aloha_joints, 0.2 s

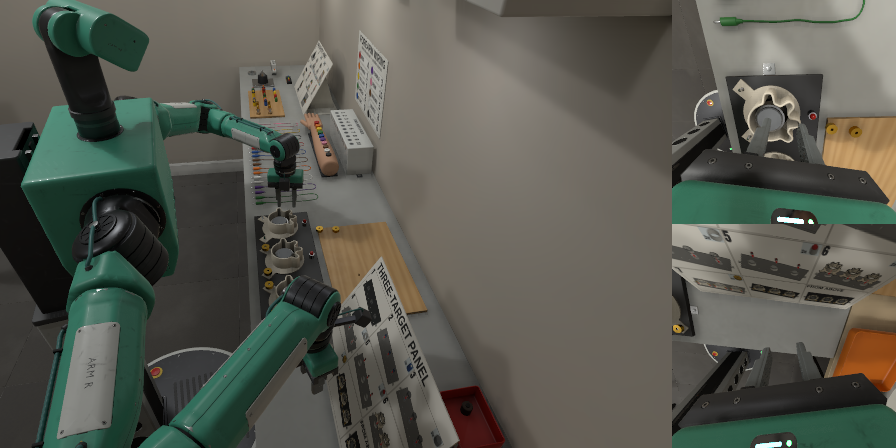R joints 109 97 -114 137 -95 89 -148, 339 -424 198, 0 0 -100, 15 -99 0, 36. L joints 51 57 -65 120 68 -93 128, 470 269 94, -1 0 -100, 94 -35 -1, 38. Torso joints 689. Base. Camera 215 -825 900, 29 73 -62, 94 -34 3
[0.892, 0.989, -1.136, 2.094, 1.193, -1.618, 2.229, 0.35, 1.908, 1.696, -1.983, 2.394, -1.655, 1.549, -2.583, 0.33, 0.689, 0.000, 0.000, 0.000]

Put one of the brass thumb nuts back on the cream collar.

[0.925, 0.931, -1.155, 2.041, 1.181, -1.625, 2.075, 0.35, 1.908, 1.697, -1.983, 2.394, -1.654, 1.549, -2.583, 0.33, 0.689, 0.000, 0.000, 0.000]
